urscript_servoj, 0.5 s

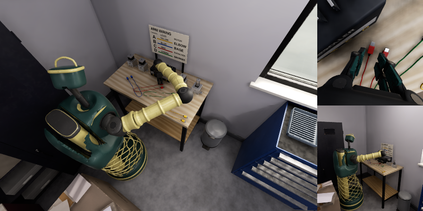R joints 108 40 70 106 102 79 -70, 725 -129 58, 0 0 -100, -74 -67 0, 36. Torso joints 553. Base. Camera -109 -789 1201, 42 37 -83, 56 -82 -8
servoj([1.8925, 0.6974, 1.2293, 1.8437, 1.7766, 1.3868, -1.2191])
rq_move(173)
set_torso([0.553])
set_base([0.000, 0.000, 0.0000])

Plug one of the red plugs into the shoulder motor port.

servoj([1.8565, 0.6914, 1.2015, 1.8475, 1.7364, 1.3402, -1.1994])
set_base([0.000, 0.000, -0.0003])
